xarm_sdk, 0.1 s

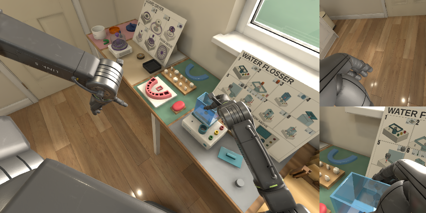R 575 -18 165, 25 53 -81, 91 -42 0, 51, tips 12 11 104, 18 75 108, 3 73 106, -10 73 102, -24 79 90. L 370 305 248, 31 -18 -93, 21 -94 25, 81, tips 13 10 103, 18 -89 104, 3 -89 105, -11 -90 102, -24 -88 86. Base. Camera 123 29 684, 56 22 -80, 37 -93 0
right.set_servo_cartesian([575.3, -17.5, 165.1, 179.9, -35.9, 65.4])
right.set_gripper_position(533)
right.move_thumb(11.7, 10.8, 104.5)
right.move_index(17.8, 74.8, 107.5)
right.move_middle(3.4, 73.2, 105.5)
right.move_ring(-10.1, 73.0, 102.2)
right.move_little(-23.7, 79.4, 90.1)
left.set_servo_cartesian([370.2, 305.3, 248.3, 164.9, -14.7, 16.6])
left.set_gripper_position(850)
left.move_thumb(12.6, 10.3, 103.3)
left.move_index(17.8, -89.0, 104.3)
left.move_middle(3.3, -89.5, 105.3)
left.move_ring(-10.6, -90.1, 102.1)
left.move_little(-23.7, -87.9, 85.7)
base.move(0.0, 0.0, 0.0)

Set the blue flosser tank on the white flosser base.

right.set_servo_cartesian([575.4, -16.9, 158.4, 179.9, -35.9, 65.4])
right.set_gripper_position(372)
right.move_thumb(8.5, 46.0, 93.5)
right.move_index(18.1, 65.3, 107.3)
right.move_middle(4.2, 57.2, 103.1)
right.move_ring(-10.3, 69.0, 102.0)
right.move_little(-23.2, 78.4, 90.0)
left.set_servo_cartesian([370.3, 305.3, 248.2, 164.9, -14.8, 16.6])
base.move(0.0, 0.1, 0.0)
